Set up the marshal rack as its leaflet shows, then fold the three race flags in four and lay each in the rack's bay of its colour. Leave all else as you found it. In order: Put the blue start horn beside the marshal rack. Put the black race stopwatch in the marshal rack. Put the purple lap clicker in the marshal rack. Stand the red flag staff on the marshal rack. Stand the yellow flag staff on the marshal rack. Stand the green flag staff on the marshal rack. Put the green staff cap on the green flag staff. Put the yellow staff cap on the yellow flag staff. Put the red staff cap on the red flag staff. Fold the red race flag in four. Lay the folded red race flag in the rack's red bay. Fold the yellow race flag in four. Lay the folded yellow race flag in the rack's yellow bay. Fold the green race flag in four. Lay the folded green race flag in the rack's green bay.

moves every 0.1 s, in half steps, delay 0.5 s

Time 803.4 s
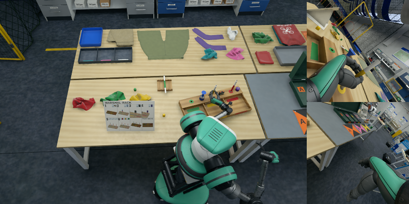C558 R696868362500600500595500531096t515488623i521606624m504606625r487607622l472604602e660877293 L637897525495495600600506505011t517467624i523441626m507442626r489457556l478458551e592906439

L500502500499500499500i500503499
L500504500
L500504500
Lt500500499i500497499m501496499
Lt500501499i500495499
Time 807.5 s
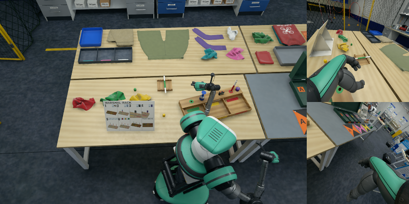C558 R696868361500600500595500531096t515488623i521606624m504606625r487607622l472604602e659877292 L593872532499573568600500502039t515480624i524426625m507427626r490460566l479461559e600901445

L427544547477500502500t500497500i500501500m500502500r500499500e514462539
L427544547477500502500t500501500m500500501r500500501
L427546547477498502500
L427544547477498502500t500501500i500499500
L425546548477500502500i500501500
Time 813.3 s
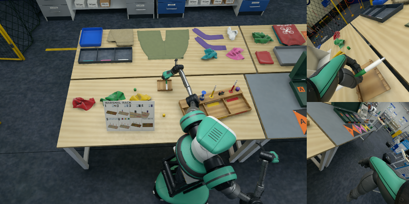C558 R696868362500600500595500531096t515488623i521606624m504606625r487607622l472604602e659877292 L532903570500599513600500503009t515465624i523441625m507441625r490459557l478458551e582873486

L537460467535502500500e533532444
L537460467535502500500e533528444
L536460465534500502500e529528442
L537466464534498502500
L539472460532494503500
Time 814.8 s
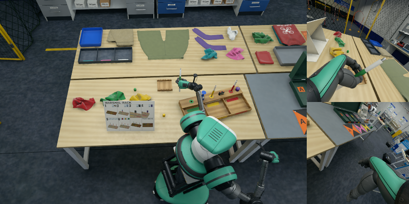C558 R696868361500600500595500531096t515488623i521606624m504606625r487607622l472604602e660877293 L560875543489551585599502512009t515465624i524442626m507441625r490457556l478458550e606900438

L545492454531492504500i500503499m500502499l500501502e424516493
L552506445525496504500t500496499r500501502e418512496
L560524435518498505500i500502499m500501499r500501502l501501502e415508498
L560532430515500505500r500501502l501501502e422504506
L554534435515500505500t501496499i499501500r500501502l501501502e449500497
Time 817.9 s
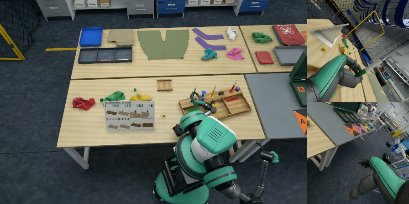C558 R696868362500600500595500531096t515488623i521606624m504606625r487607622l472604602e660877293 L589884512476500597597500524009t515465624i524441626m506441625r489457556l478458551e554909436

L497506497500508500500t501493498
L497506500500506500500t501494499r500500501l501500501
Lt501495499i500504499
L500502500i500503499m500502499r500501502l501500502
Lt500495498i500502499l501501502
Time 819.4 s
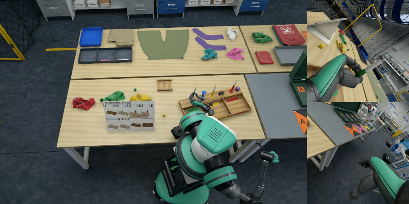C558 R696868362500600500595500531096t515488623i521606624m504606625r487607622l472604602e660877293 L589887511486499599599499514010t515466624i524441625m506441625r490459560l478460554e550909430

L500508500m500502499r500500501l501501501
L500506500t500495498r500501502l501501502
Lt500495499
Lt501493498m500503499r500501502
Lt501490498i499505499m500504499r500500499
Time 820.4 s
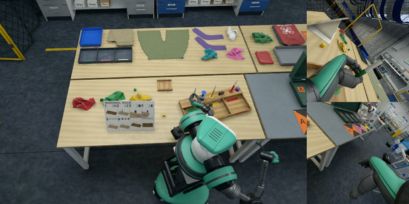C558 R696868362500600500595500531096t515488623i521606624m504606625r487607622l472604602e660877293 L589889511486499599599499514010t515466624i524442625m506441625r490458559l479459553e550909429

L500524500t500497499i499502499r500501503l501501502
L499526501m500501499r500501503l501501503
L499524501499502499500t500497499r500501503l501501503
L499520501r500501503l500500503
L500516500499500499500t501496499l500500502
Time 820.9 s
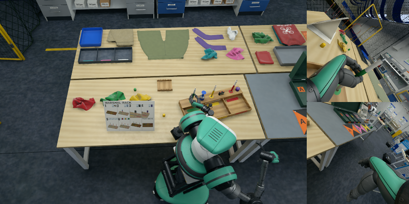C558 R696868361500600500595500531096t515488623i521606624m504606625r487607622l472604602e660877293 L588891511486499599599499514010t515466625i524442626m506441626r490457557l478459552e550909428

L500514500t501494499m500502500
L500510500m500502499r500500499l500500499
L500508500
Lt501496499
L500502500
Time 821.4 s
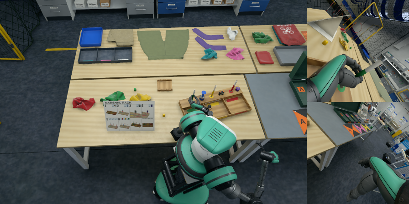C558 R696868362500600500595500531096t515488623i521606624m504606625r487607622l472604602e660877293 L588897511486500599599498514011t515467625i523442626m506441625r490459562l479460556e549909426

Lt500497499m500502500
Lr500500501l500500501
Lt499497499i500502500m500501500
Lt499498499
Lt500499500i500501500
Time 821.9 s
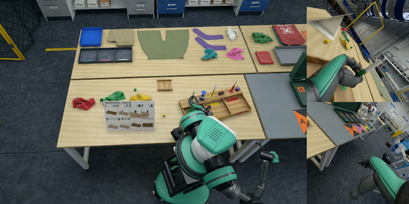C558 R696868361500600500595500531096t515488623i521606624m504606625r487607622l472604602e660877293 L588899511486501599599498514011t516466625i524441626m506441625r490459562l479460556e550909426

Lt500501500i500499500m500499500r500500499l500500499
Li500498500
L500498500t500502500i500497500m500498500
Lt500502500i500497500m500497500
Lr500500501l500500501
Lr500500502l500500502
Lt499500499i500499499l501501502
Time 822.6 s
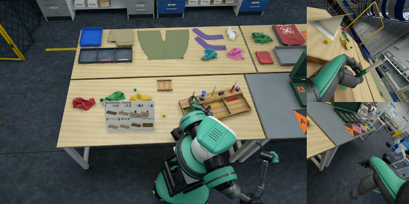C558 R696868361500600500595500531096t515488623i521606624m504606625r487607622l472604602e660877293 L588899511486501599599498514013t516468625i524441626m507440626r490459562l478460556e550909426

Lt499505499i500494499m500494499r500500502l501501502
Lt499510500i500489500m500490500r500500502l500500502
Lm500491500r500500502
Lt500506500l500500501
hold
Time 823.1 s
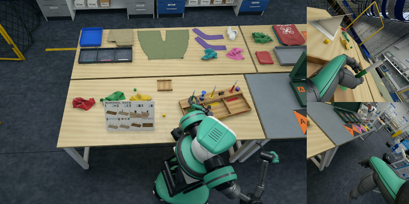C558 R696868361500600500595500531096t515488623i521606624m504606625r487607622l472604602e660877293 L588899511486501599599498514018t516470625i524437626m507437626r490460563l478460557e550909426

hold
hold
hold
hold
hold
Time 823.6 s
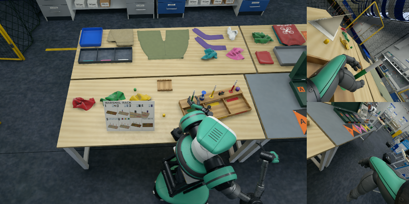C558 R696868361500600500595500531096t515488623i521606624m504606625r487607622l472604602e660877293 L588899511486501599599498514038t515479625i524427626m507427626r490460566l478461559e550909426

hold
L501494477e493498495
L502488455e489496485
L490482450497496500500e486496478
L468480462494490500500
L440482487492484500500
L417486510489480499500
L405488521489478499500e472490493
L404488522487478498500e475490496
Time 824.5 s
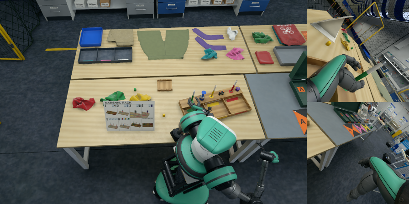C558 R696868362500600500595500531096t515488623i521606624m504606625r487607622l472604602e660877293 L588898506486501599599498514038t515480624i524427626m507427626r490460566l479461560e548909424

L408486529483482496500e479490500
L412484536478486493500e484492503
L413484544474490492500e488494511
L412486549471492489500e491496517
L412486552472494487500e493498525
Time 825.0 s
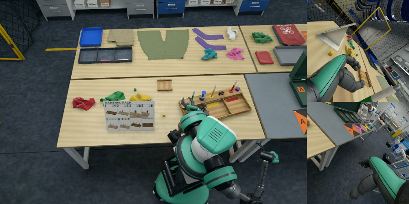C558 R696868362500600500595500531096t515488623i521606624m504606625r487607622l472604602e660877293 L570894505471510595596499529038t515480624i524427626m507427626r490460566l479461560e543907420

L414486551471496486500e495498534
L415486552470496487500e495498545
L416484554470496487500e513502553
L415484555471494489500e541510557
L414486551472494487500m500499500e561514561
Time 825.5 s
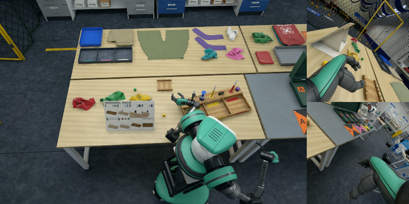C558 R696868361500600500595500531096t515488623i521606624m504606625r487607622l472604602e659877292 L547892515464531588592500538038t515480624i524427626m507427626r490460566l479461560e538905421

L413498544474498489500e565512557
L412510536478500490500t500501500i500499500e562508551
L409524531479502492500e553504544
L409532528481504493500t500501500m500499500e519496536
L409538525483506493500e491490529
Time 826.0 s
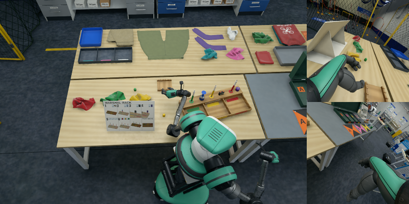C558 R696868361500600500595500531096t515488623i521606624m504606625r487607622l472604602e659877292 L525889528465556575591500542038t515480624i524427626m507427626r490460566l479461560e541905432

L408538524483506493500t500501500i500499500m500499500e493486534
L407538522483506493500e494482538
L410538522483506493500t500502500i500498499m500499499e498480545
L410538522483506493500e497474554
L411538524483504493500i500499500m500498500e494468559
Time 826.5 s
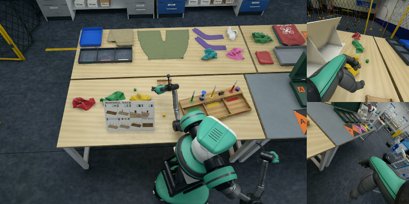C558 R696868362500600500595500531096t515488623i521606624m504606625r487607622l472604602e659877292 L503894536472572563591500541040t515481624i524426626m507426626r490460566l479461560e553906445

L409538525483504493500e488460562
L412538525485506495500t500501500i500499500e473456554
L424532523485506495500e467454544
L437526519486504496500e472454541
L451520514490502498500e477460534
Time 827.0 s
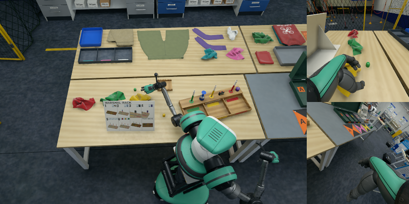C558 R696868361500600500595500531096t515488623i521606624m504606625r487607622l472604602e659877292 L480904542480582553593500536043t515482624i524424625m507424625r490460566l479461560e551902455

L463516512493502498500
L477508507
hold
hold
hold
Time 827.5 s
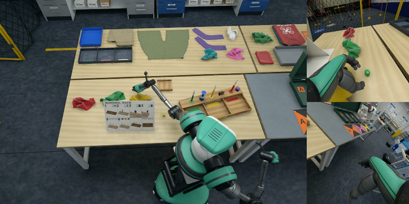C558 R696868361500600500595500531096t515488623i521606624m504606625r487607622l472604602e659877292 L461913547486590542595500532045t514483624i524423625m507423625r490460566l479461560e545891468

hold
L498510507
L495520512
L491530517
L488534519
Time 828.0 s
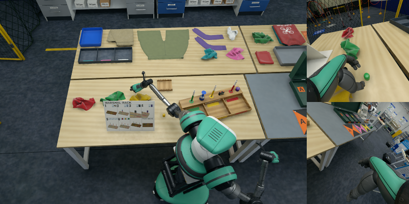C558 R696868361500600500595500531096t515488623i521606624m504606625r487607622l472604602e659877292 L457914548487590541595500531045t514483624i524423625m507423625r490460566l479461560e541886471

L489534518
L492530512
L497524508
L498518507
L500514506
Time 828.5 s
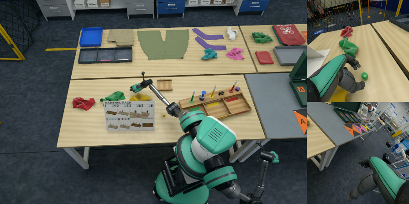C558 R696868362500600500595500531096t515488623i521606624m504606625r487607622l472604602e659877292 L456919550487590540595500531045t514483624i524423625m507423625r490460566l479461560e540884472

L498512504
L498506504
L499502501
hold
hold
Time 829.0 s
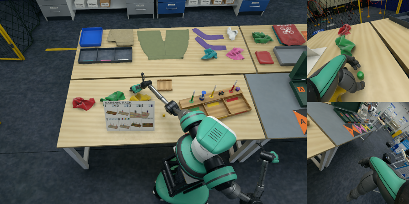C558 R696868361500600500595500531096t515488623i521606624m504606625r487607622l472604602e659877292 L454925553487590541595500531045t514483624i524423625m507423625r490460566l479461560e537881474

hold
L500500500t501495500i500504500m500505500
L500502500t501492500i500507500m500508500
Lt500488500i500511500m500512500
Lt500490500i500510500m500505500
Lt500497500i500504500m500506500
Li500501500m500501500
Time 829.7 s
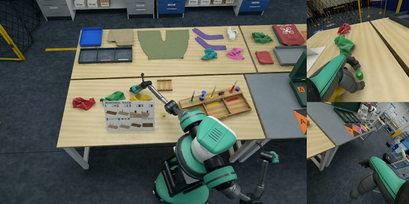C558 R696868362500600500595500531096t515488623i521606624m504606625r487607622l472604602e659877292 L454927554487590541595500531045t514483624i524423625m507423625r490460566l479461560e536880474

Lt501491497i499504499m499507498r500500499l500500499
Lt502480493i498509497m499510495r500500497l501500497
Lt501484496i499507498m499508497
Lt501486496i499507498m500508497r500500497
Lt501485496m500508497r500500497l501500497
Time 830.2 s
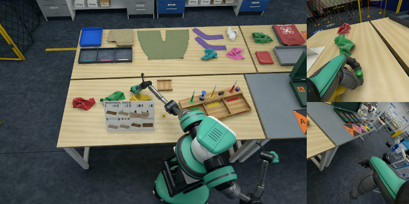C558 R696868362500600500595500531096t515488623i521606624m504606625r487607622l472604602e659877292 L454927554487590541595500531023t515472624i524434625m507434626r490460566l479461560e536879474

hold
Lt500486496r500500497
Lt500487496r500499497l500500498
hold
L500494500t500488497i499506499m500507498r500499498l500499498
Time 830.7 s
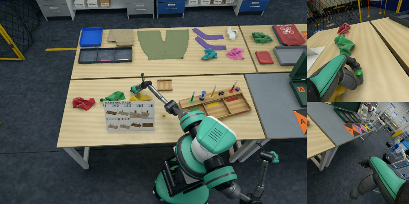C558 R696868362500600500595500531096t515488623i521606624m504606625r487607622l472604602e659877292 L454927554487590541595500531019t516470624i523436625m506436625r490460562l479461557e536879474

L500484500r500499498
L500470500l500499499
L500460500t500489496i499505498l500499499
L503452500501500501500t500490497m500506498r499499499
L508446500507500502500t500491498i500504499m500505498l500499499
L518446500515500505500t500490497r499499499
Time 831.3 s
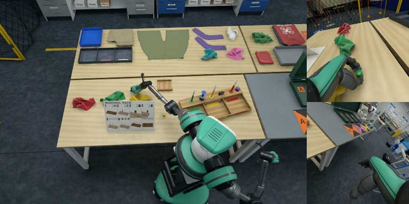C558 R696868362500600500595500531096t515488623i521606624m504606625r487607622l472604602e659877292 L454927554487590541595500531019t515470624i523436625m506436625r490459558l479461553e536880474

L526448499524498508500t501488497i500505499m500506498l500499500
L533454497529498511500m500507497
L536452498531498510500t501487496i499506498m500508497
L538454498531498510500t500488497
L537454499532498512500e537536472
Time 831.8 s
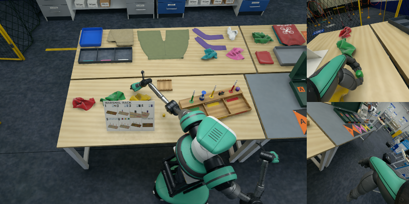C558 R696868362500600500595500531096t515488623i521606624m504606625r487607622l472604602e659877292 L455917554486590542595500531019t515470624i523436625m506436625r490458556l479459551e538881474

L535458500532498512500t500489497i499505499m499507498e533534473
L534454502532498512500m499506498
L533454500531498510500t501489497i499504499
L531454502531498510500t501490498
L528460501528498510500t501491498m500505498
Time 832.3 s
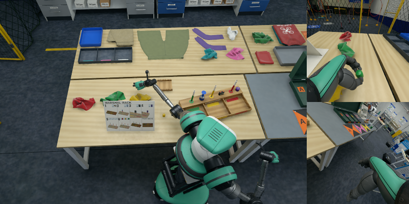C558 R696868362500600500595500531096t515488623i521606624m504606625r487607622l472604602e659877292 L462903554478575562594500533019t515470624i524437625m507436625r490457556l478458551e549891469

L524466503524498508500i499503499
L515478502517498507500t500492498
L506488500
hold
hold
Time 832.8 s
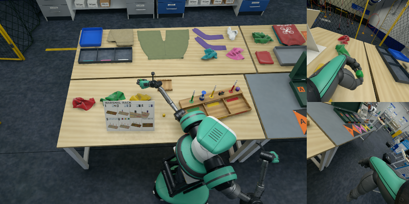C558 R696868362500600500595500531096t515488623i521606624m504606625r487607622l472604602e660877293 L471891555471554579594500535019t515470624i524437625m506437625r490457556l478458551e558898464

L500500500
L503498500
L523492498497502500500
L545484497496506498500
L568476495492508497500
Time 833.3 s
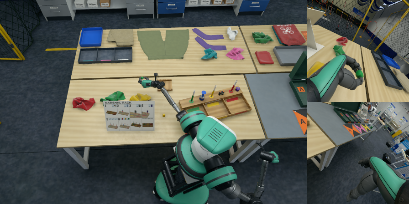C558 R696868362500600500595500531096t515488623i521606624m504606625r487607622l472604602e660877293 L474886555467542585593500536019t515471624i523436625m506437625r490457556l478458551e561900462

L583470493489508497500
L590468492487508498500
L592468492487510498500
L591468491487510498500
L591466491487510498500
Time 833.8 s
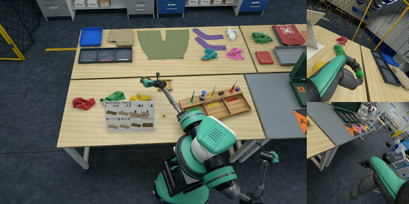C558 R696868362500600500595500531096t515488623i521606624m504606625r487607622l472604602e660877293 L480884555470544585594500534019t515471624i523436625m506437625r490457556l478458551e563901461

L590466492486510496500
L590466492488510495500
L588466493489510497500
L589466495487510498500
L591466496487510498500
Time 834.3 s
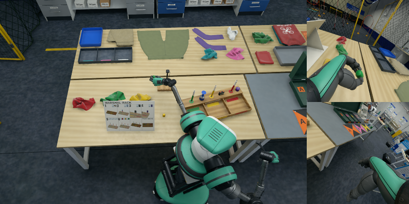C558 R696868362500600500595500531096t515488623i521606624m504606625r487607622l472604602e660877293 L503876552477553581596502527019t515471624i523436625m506437625r490457556l478458551e572902459

L591466493486510496500e518486516
L591466493486510496500
L587466495489510497500
L581470497489510497500
L574474498489508497500e534478517
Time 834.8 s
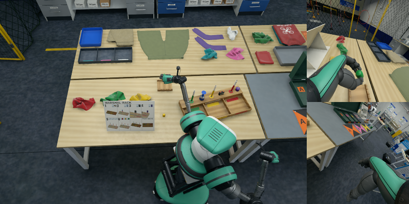C558 R696868362500600500595500531096t515488623i521606624m504606625r487607622l472604602e660877293 L526868550485562577598502518019t515471624i523436625m506437625r490457556l478458551e579900461

L561480499490508498500e548476511
L547484498493506498500e552478504
L526492499e534486499
L510496499
hold
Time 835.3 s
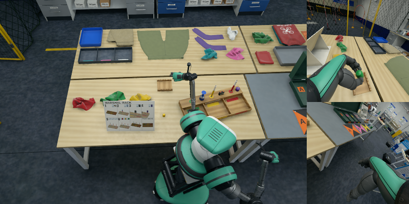C558 R696868361500600500595500531096t515488623i521606624m504606625r487607622l472604602e659877293 L548861549492570571599501510019t515471624i523436625m506437625r490457556l478458551e584896465

hold
hold
L500500500
L501500501
L503500503500502500500 B501499502
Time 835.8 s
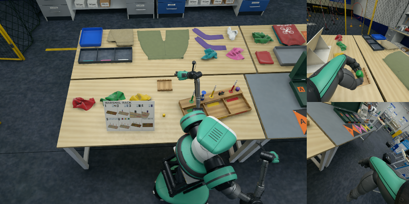C558 R696868361500600500595500531096t515488623i521606624m504606625r487607622l472604602e659877292 L557858548495573568600500507019t515471624i523436625m506437625r490457556l478458551e593892466

L504498504 B501498503
L505498503 B502498505
L508498503500502500500 B502497505
L508500506 B503497506
L511500509500504500500 B503496507
L512498508500504500500 B504496509
L513500509500504500500 B504495510
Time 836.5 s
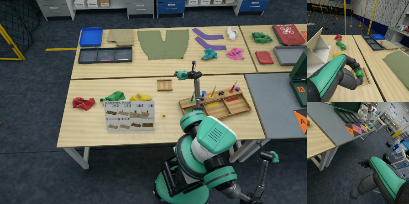C558 R696868362500600500595500531096t515488623i521606624m504606625r487607622l472604602e660877293 L557858549496573568600500507019t515471624i523436625m506437625r490457556l478458551e593892466

L515498508500504500500 B505494510
L515500511500504500500 B505494511
L517500512500506500500 B505493512
L519500513500506500500 B506493514
L518500513500506500500 B506492515
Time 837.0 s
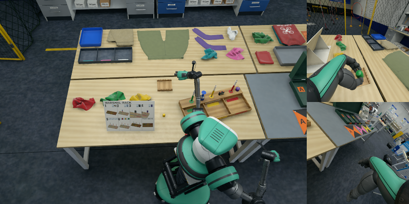C558 R698868364500600500594500533096t515488623i521606624m504606625r487607622l472604602e664877293 L557858549495573568600500507019t515471624i523436625m506437625r490457556l478458551e594891466

L521498514502506499500 B507492515
L523500517500508500500 B507491516
L523498518500508500500 B508491517
L525498517500508500500 B508491518
L524500517502506499500 B508491518
